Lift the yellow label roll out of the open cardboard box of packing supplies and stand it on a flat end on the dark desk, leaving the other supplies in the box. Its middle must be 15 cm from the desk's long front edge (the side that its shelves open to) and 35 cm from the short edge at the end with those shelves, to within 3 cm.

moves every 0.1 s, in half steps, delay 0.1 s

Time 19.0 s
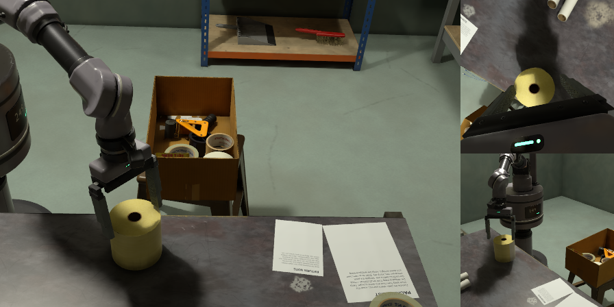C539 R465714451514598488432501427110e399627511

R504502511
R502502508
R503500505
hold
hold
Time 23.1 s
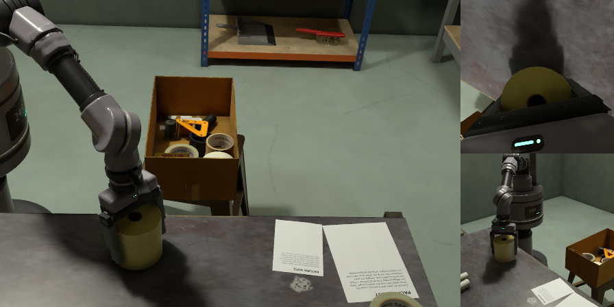C539 R467735452513598488431501427103e403638509

hold
R501498502
hold
R501494502
R500490500
R498486497
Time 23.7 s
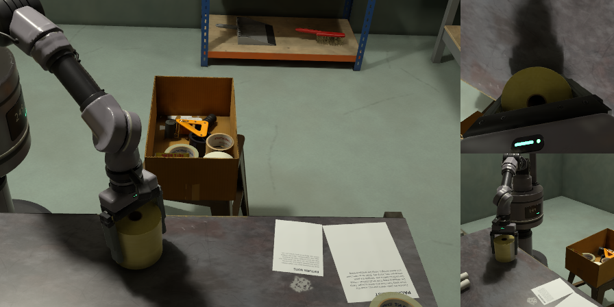C539 R467735453513598489432501427103e403637509

R496484493
R497484490
R496482489
R495484487
R494490485
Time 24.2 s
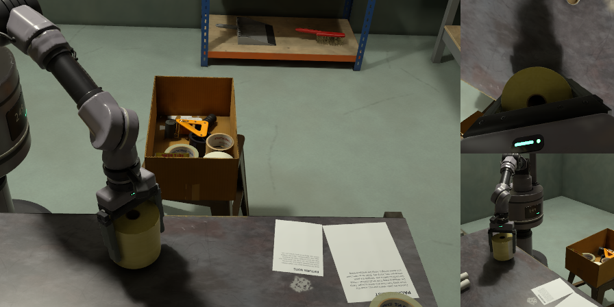C539 R466731450513598489432501427103e402637508

R493496483
R493496483
R494498485
R494500485
R495502487
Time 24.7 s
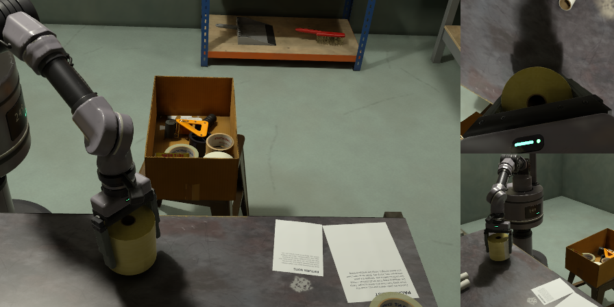C539 R464731446513598489432501427103e401640506

R497504488
R497504490
R496504493
R497502495
R499502498
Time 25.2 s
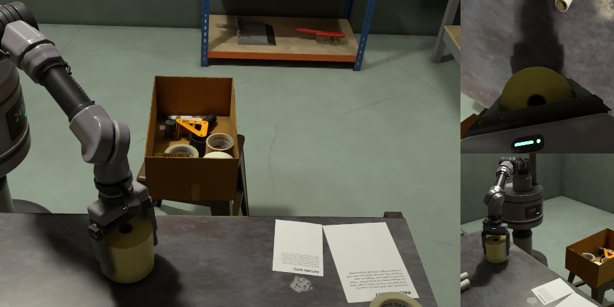C539 R463734443513598489432501427103e400643504

R500500500
R498498501
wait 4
R498498501
hold
hold
R500502500500500500514
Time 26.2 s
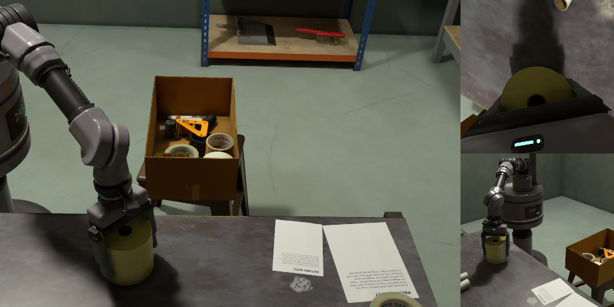C539 R463735443513598488432501427103e400644504

hold
hold
hold
hold
hold
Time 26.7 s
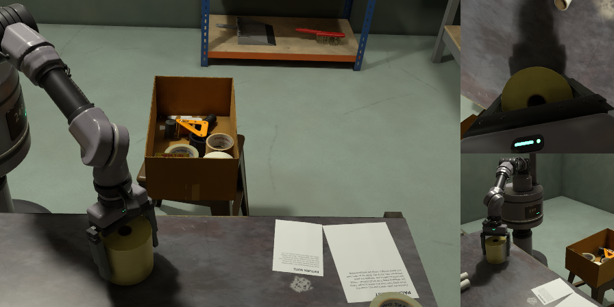C539 R463735443513598488432501427110e400644504

R500498500
R500496500
R498490501
R498486504
R497480502
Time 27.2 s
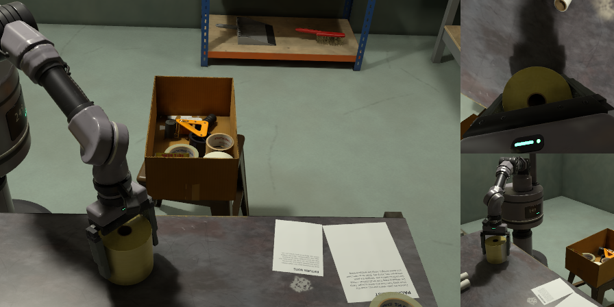C539 R463733443513598488432501427110e400643504

R496476500
R495470503
R496464505
R499458505
R497456506
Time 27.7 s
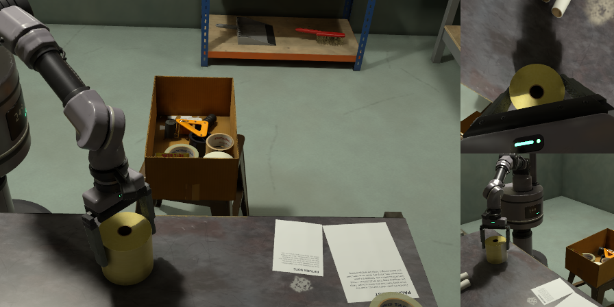C539 R462724444513598488432501427110e399635506

R495454507
R495452507
R495452507
R492454507
R492456507
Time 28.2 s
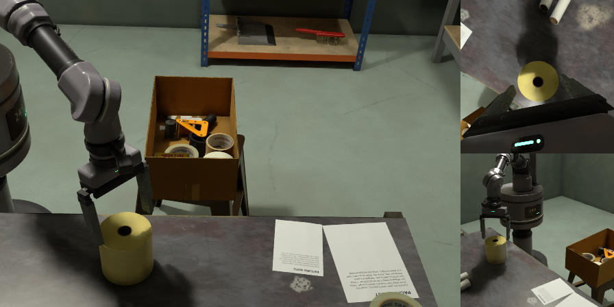C539 R460710446514598488432501427110e396626508

R494456506
R494458506
R491460505
R490466503
R493470504
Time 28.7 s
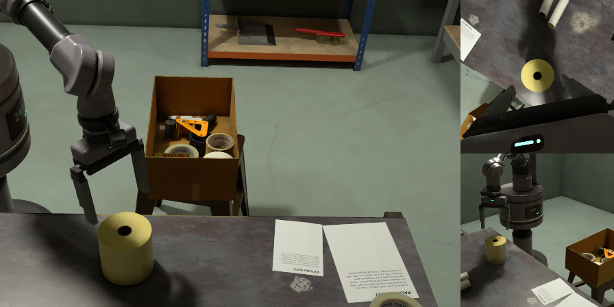C539 R459700447514598488432501427110e394621510

R495474503
R494478501
R496484500
R499490498
R500494500
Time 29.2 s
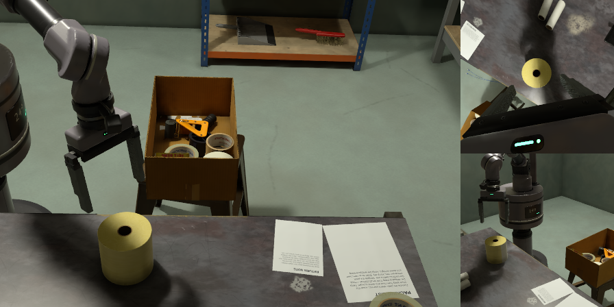C539 R457693447513598488432501427110e393617511

hold
R500500500
hold
hold
hold
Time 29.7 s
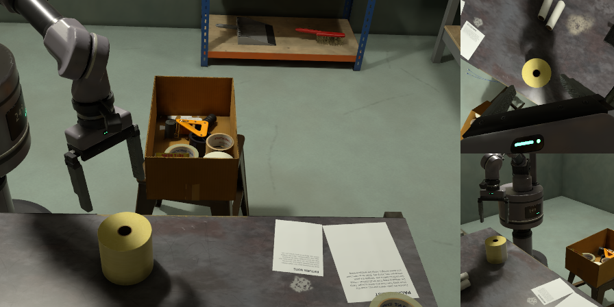C539 R457693447513598488432501427110e393617511

hold
hold
hold
hold
hold
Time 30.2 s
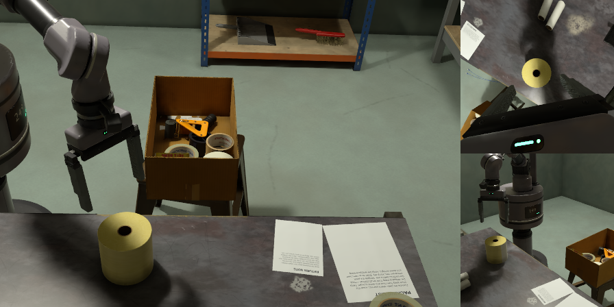C539 R457693447513598488432501427110e393617511

done
